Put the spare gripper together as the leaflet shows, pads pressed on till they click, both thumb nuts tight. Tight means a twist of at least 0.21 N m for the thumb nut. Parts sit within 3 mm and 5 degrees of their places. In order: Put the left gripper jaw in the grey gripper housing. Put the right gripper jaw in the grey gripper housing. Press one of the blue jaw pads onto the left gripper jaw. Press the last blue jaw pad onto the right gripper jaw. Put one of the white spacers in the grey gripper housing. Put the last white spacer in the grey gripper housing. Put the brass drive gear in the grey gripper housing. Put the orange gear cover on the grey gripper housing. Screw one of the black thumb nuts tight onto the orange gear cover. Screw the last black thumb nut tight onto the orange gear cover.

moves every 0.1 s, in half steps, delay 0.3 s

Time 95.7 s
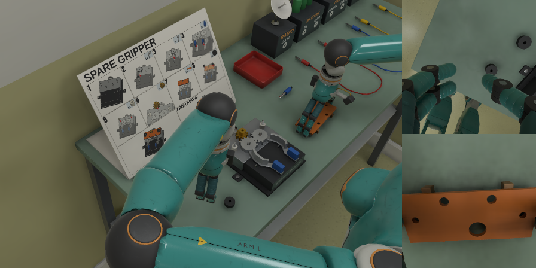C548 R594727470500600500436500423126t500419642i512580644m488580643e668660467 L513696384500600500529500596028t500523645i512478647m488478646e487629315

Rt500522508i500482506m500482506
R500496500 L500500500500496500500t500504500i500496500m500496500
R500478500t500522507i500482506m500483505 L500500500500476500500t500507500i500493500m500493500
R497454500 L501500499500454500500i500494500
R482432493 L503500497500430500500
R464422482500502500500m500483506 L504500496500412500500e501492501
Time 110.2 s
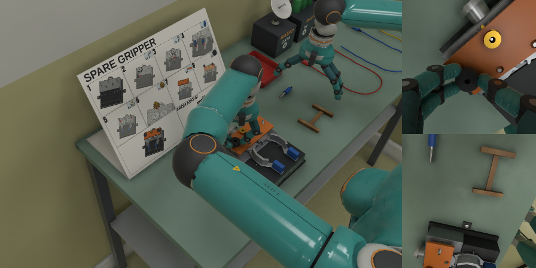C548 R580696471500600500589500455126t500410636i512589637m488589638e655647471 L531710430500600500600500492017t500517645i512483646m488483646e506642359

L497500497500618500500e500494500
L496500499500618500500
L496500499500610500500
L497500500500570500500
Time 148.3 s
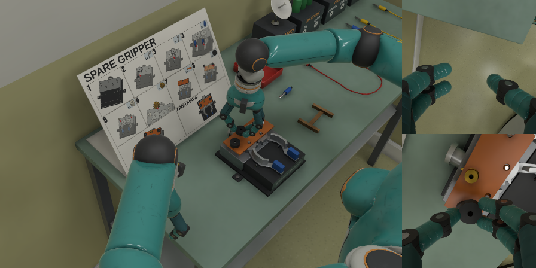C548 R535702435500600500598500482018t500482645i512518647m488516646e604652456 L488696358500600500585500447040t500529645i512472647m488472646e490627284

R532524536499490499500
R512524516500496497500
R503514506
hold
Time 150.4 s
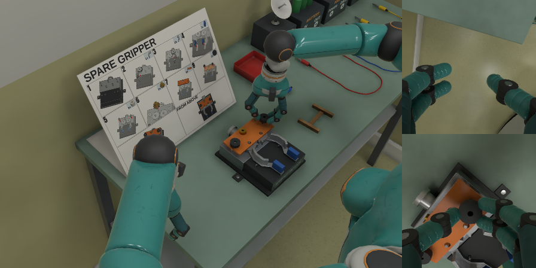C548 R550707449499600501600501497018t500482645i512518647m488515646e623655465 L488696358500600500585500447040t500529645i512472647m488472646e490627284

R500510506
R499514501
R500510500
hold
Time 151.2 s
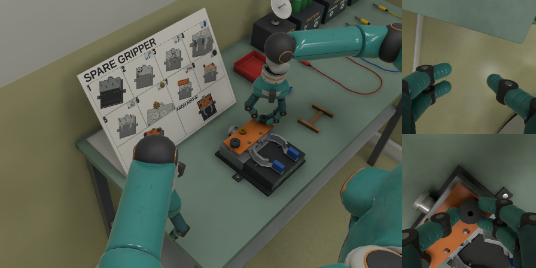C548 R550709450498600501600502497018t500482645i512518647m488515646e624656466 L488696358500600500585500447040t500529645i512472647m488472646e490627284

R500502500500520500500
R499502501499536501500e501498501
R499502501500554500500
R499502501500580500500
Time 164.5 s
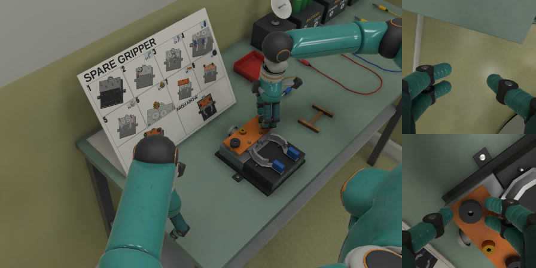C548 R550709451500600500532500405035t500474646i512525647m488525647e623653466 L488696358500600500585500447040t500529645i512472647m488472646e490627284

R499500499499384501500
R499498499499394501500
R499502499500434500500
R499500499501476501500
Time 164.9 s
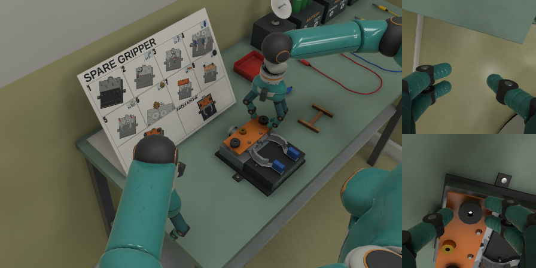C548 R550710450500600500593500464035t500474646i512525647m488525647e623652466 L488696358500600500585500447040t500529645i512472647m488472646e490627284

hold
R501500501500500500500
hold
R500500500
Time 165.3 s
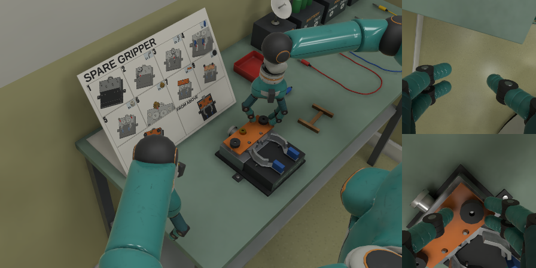C548 R550709450500600500600500503035t500474646i512525647m488525647e623651466 L488696358500600500585500447040t500529645i512472647m488472646e490627284

Rt500504500i500495500m500496500
R500500500500502500500t500505500i500494500m500495500
R500500500500506500500t500505500i500494500m500495500
R500500500500510500500t500505500i500494500m500495500
R500500500500514500500t500505500i500494500m500495500
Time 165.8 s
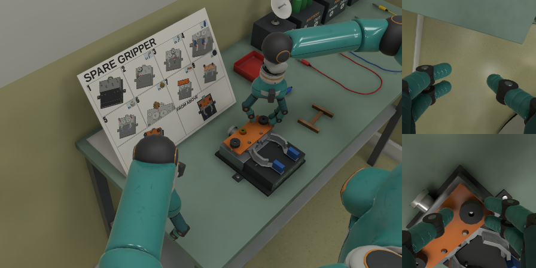C548 R550710450500600500600500503033t500474646i512525647m488525647e623651466 L488696358500600500585500447040t500529645i512472647m488472646e490627284

R499500499500524500500t500505500i500498499m500498500
R499500499500540500500t500501500i500498499
R500500500500570500500t500505498i500494498m500495498
R500502500500598500500t500509496i500489497m500491497
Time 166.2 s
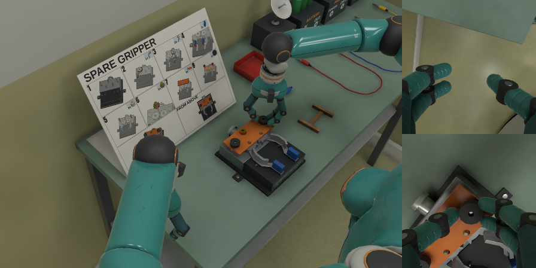C548 R550710450500600500600500496021t500481646i512518647m488520647e623651466 L488696358500600500585500447040t500529645i512472647m488472646e490627284

R500500500500610500500t500510496m500491497e501502501
R501500499500612500500t500511495i500489496
R501500499500614500500t500512495i500489496m500491497
R501500499500614500500m500492497
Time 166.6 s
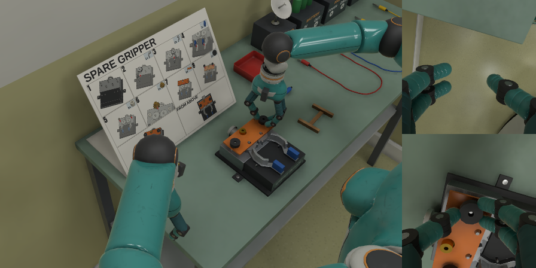C548 R550710451500600500586500448018t500482645i512517647m488518646e623653466 L488696358500600500585500447040t500529645i512472647m488472646e490627284

R501500499499614501500
R501498499499614501500e503502500
R501500499500614500500
R501500499499614499500
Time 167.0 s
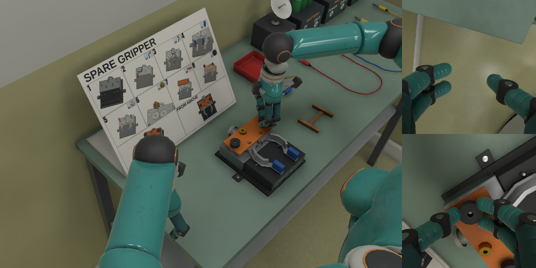C548 R550710451500600500518500402017t500482645i512516647m488517646e623654466 L488696358500600500585500447040t500529645i512472647m488472646e490627284

R501500499499612499500
R501500499500614500500
R500500497500614500500
R500500497500612500500e499504499
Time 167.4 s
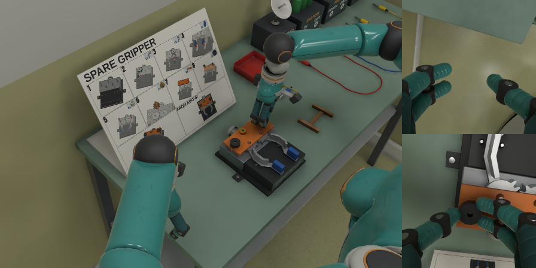C548 R551710451500600500438500422017t500482645i512516647m488517646e624655466 L488696358500600500585500447040t500529645i512472647m488472646e490627284

R500500497500614500500
R500500497500614500500
R499500496500614500500
R497500497500612500500
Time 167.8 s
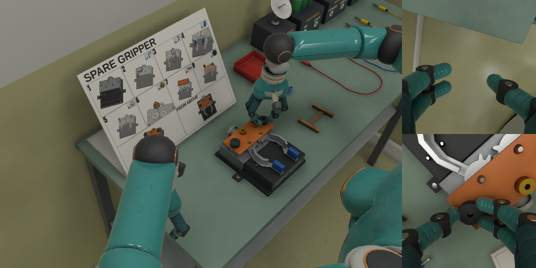C548 R551710450500600500400500495017t500482645i512516647m488517646e624657465 L488696358500600500585500447040t500529645i512472647m488472646e490627284

R497500497500614500500
R497500497500614500500e499508499
R499500499500612500500
R497500500500612500500
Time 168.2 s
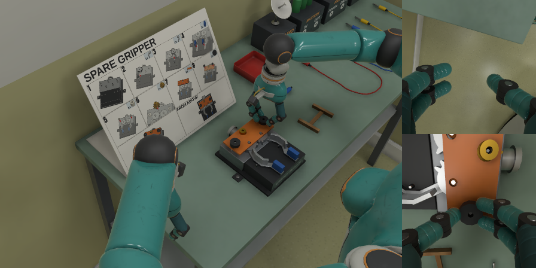C548 R551710450500600500431500572017t500482645i512516647m488517646e623660465 L488696358500600500585500447040t500529645i512472647m488472646e490627284

R497500500500612500500
R497500500500614500500
R497500500500614500500
R497500500500606500500e499510496
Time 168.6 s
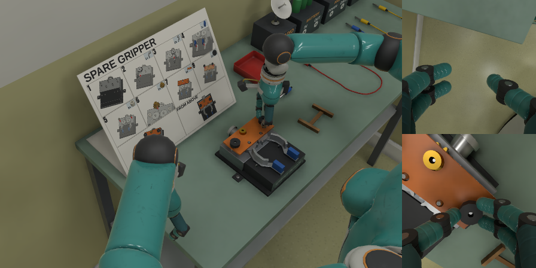C548 R550710450500600500508500600017t500483645i512516647m488517646e623662464 L488696358500600500585500447040t500529645i512472647m488472646e490627284

R497500500500566500500
hold
hold
hold
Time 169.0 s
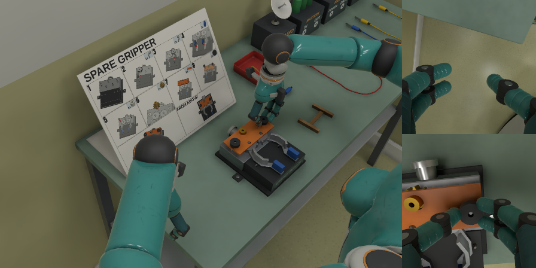C548 R550710450500600500574500567017t500483645i512516647m488517646e622666463 L488696358500600500585500447040t500529645i512472647m488472646e490627284

R500500500500496500500t500506498i500495498m500496499
R499498499500492500500t500499500i500499500m500499500
R499498499500486500500t500498500i500501500m500501500
R500498500499472501500t500497500i500502500m500503500
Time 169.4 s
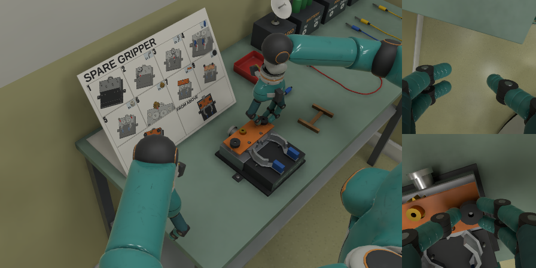C548 R550710450500600500585500552017t500483645i512517647m488517646e622666463 L488696358500600500585500447040t500529645i512472647m488472646e490627284

R501498499500436503500t500497500i500503500m500504500
R501500499501402501500t500495500i500506499m500506500
R501500499501388499500t500495500m500505499
R501500499500386500500m500503500
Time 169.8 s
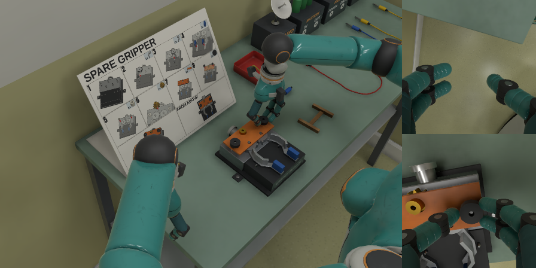C548 R550710450500600499575501567023t500480645i512520647m488520647e622665463 L488696358500600500585500447040t500529645i512472647m488472646e490627284

R501500501500386500500t500498500m500501500e504480507
R504500501500384500500
R501498501500384500500t500499500
R501500501500386500500
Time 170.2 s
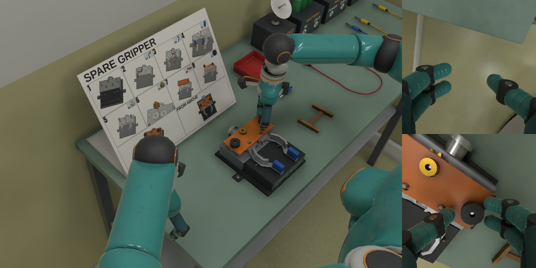C548 R550710449500600500501500600033t500475645i512525646m488525646e623663464 L488696358500600500585500447040t500529645i512472647m488472646e490627284

R501500501500386500500
R501502501500386500500
R501500501500384500500
R500500503500384500500e500484503
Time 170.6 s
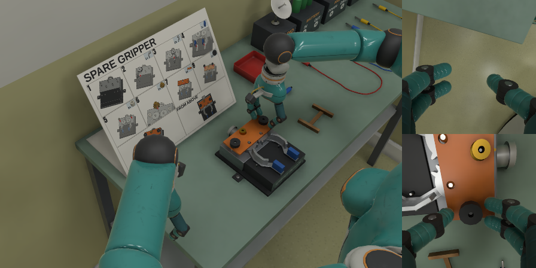C548 R551710450500600500424500565034t500474645i512525646m488525646e623660465 L488696358500600500585500447040t500529645i512472647m488472646e490627284

R499500501500384500500
R499500501500384500500
R500500503500384500500
R499500504500386500500
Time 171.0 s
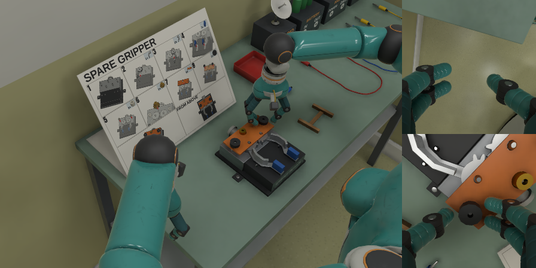C548 R551710450500600500401500485034t500474645i512525646m488525646e624657465 L488696358500600500585500447040t500529645i512472647m488472646e490627284

R499500501500386500500
R497500500500384500500e499486501
R497498500501384501500
R500498500500384500500
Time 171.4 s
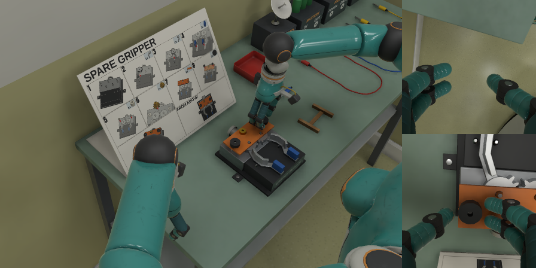C548 R551710451500600500448500415034t500474645i512525646m488525646e624655466 L488696358500600500585500447040t500529645i512472647m488472646e490627284

R499500499500384500500
R499502499500386500500
R499502499500386500500
R499500499500386500500
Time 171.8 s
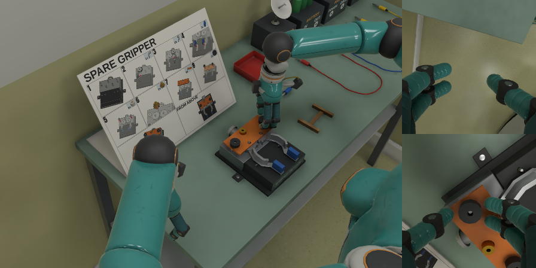C548 R550710451500600500532500405034t500474645i512525646m488525646e624653466 L488696358500600500585500447040t500529645i512472647m488472646e490627284

R499500499500384500500e499488501
R499500499500392500500
R500500500500434500500
R500500500500476500500
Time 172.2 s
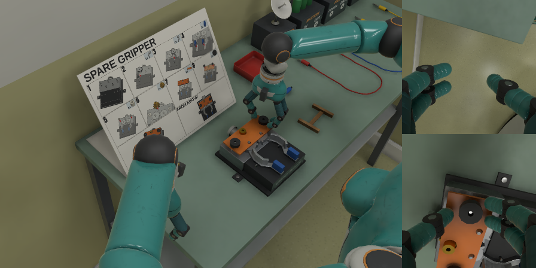C548 R550710450500600500593500463034t500474645i512525646m488525646e623653466 L488696358500600500585500447040t500529645i512472647m488472646e490627284

hold
hold
R501500499500504500500t500503500i500496500m500496500
R501500499500506500500t500504500
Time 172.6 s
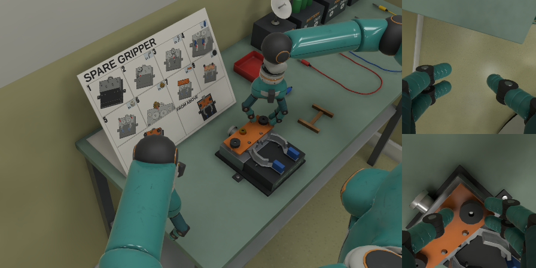C548 R550710450500600500600500503034t500474645i512525646m488525646e623651466 L488696358500600500585500447040t500529645i512472647m488472646e490627284

R500500500500508500500i500496500m500496500
R500500500500514500500t500504500i500496500m500496500
R500500500500524500500t500504500i500496500m500496500
R500500500500540500500t500504500i500496500m500496500
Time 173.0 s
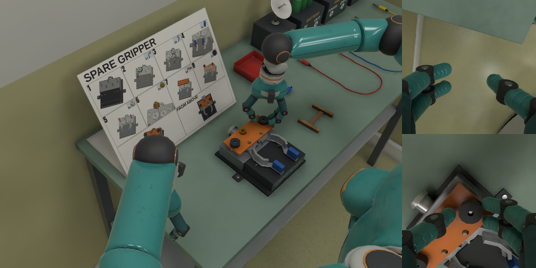C548 R550710450500600500600500500029t500477645i512522646m488522646e623651466 L488696358500600500585500447040t500529645i512472647m488472646e490627284

R499500501500570500500t500504500i500496500m500495500
R500502503500598500500t500499500i500501500m500495500
R501502501500610500500t500502499i500498499m500498499
R500500500500614500500t500507498i500495498m500495498e503502500
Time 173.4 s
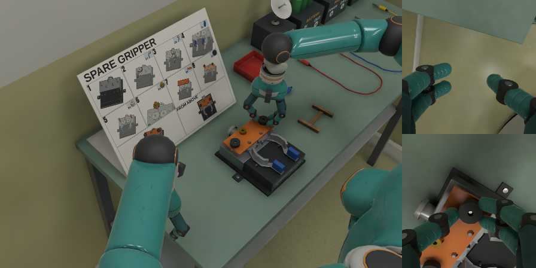C548 R550710450500600500597500475021t500481645i512518646m488518647e623652466 L488696358500600500585500447040t500529645i512472647m488472646e490627284

R500500500500614500500t500512496i500491497m500492497
R500500500500614500500t500513495i500491497m500492497
R501500499500614500500i500490497m500491497
R501500499500612500500
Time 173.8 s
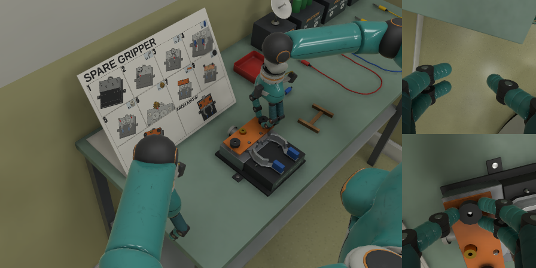C548 R550710451500600500547500412019t500482645i512518646m488517646e623653466 L488696358500600500585500447040t500529645i512472647m488472646e490627284

R501500499500612500500
R501498499500612500500e500502500
R501498499500614500500
R500498497500614500500
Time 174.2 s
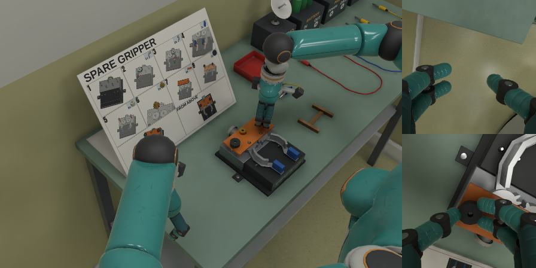C548 R551710451500600500465500406018t500482645i512517646m488516646e624655466 L488696358500600500585500447040t500529645i512472647m488472646e490627284

R500498497500612500500
R500498497500614500500
R500500497500614500500e499506499
R500500497500612500500
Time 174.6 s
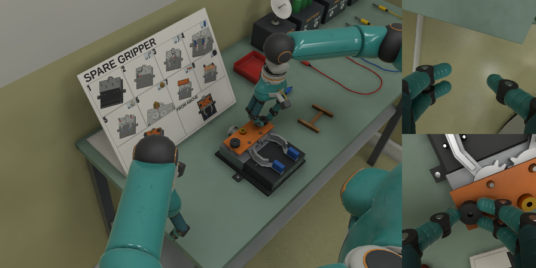C548 R551710450500600500407500464018t500482645i512517646m488516646e624656466 L488696358500600500585500447040t500529645i512472647m488472646e490627284

R499498496500612500500
R499500496500614500500
R497500497499614501500
R497500497499614501500e499508496
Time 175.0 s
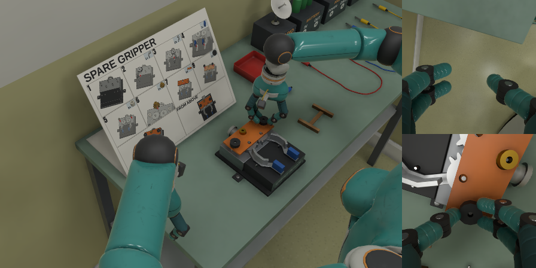C548 R551710450500600500411500546018t500482645i512517646m488516646e624658465 L488696358500600500585500447040t500529645i512472647m488472646e490627284

R499500499500614500500
R499500499500614500500
R497500500500612500500
R497500500500612500500
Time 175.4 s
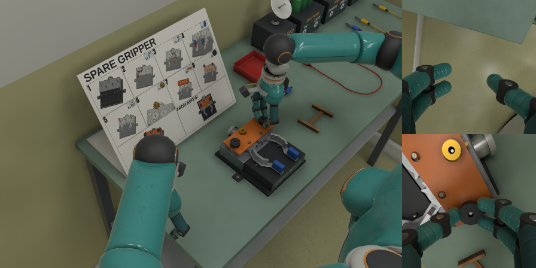C548 R551710450500600500478500597018t500482645i512517646m488517646e624661464 L488696358500600500585500447040t500529645i512472647m488472646e490627284

R497500500500614500500
R499500501500606500500e497510497
R499500501500566500500
R500500500500524500500t500510497i500492498m500492498
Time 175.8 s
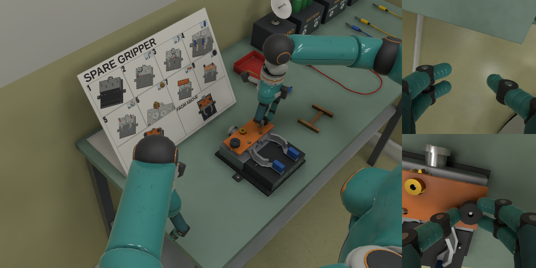C548 R550710450500600500558500582017t500482645i512517646m488517646e623664463 L488696358500600500585500447040t500529645i512472647m488472646e490627284

Rt500508497i500494498m500494498
hold
Rt500506498i500495498m500495498
R500498500500496500500t500502500i500498500m500498500
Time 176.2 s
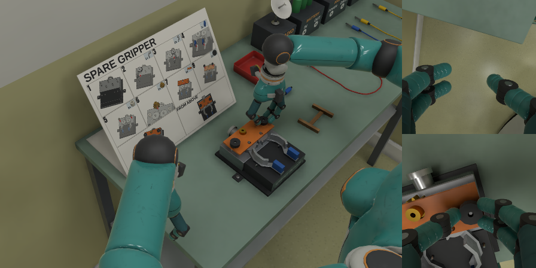C548 R550710450500600500585500552018t500482645i512517646m488517646e622666463 L488696358500600500585500447040t500529645i512472647m488472646e490627284

R499498499500492500500t500499500i500501500m500501500
R499498499500486500500t500498500i500502500m500502500
R500500500500472500500t500497500i500503500m500503500
R500500500500438500500t500496500i500504500m500504500
R501500499500404500500t500495500i500505500m500507500
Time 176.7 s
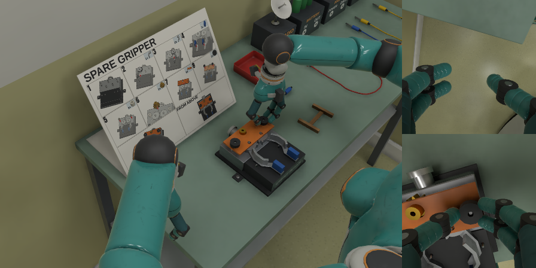C548 R550710450500600500584500554020t500481645i512518647m488518647e622666463 L488696358500600500585500447040t500529645i512472647m488472646e490627284

R501500499500390500500t500496500m500507500
R503500500500384500500t500497500m500504500
R501500501500384500500m500501500e504480507
R503500500500384500500m500499500
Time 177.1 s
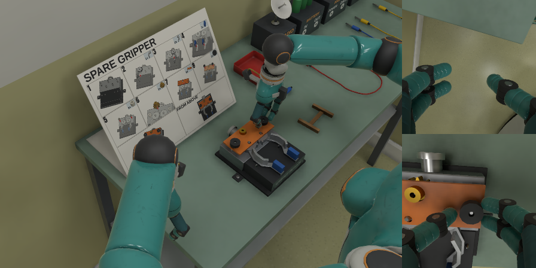C548 R550710450500600500552500585029t500477645i512523647m488522647e623664463 L488696358500600500585500447040t500529645i512472647m488472646e490627284

R501500501500386500500
R501500501500386500500
R501500501500386500500
R501500501500384500500
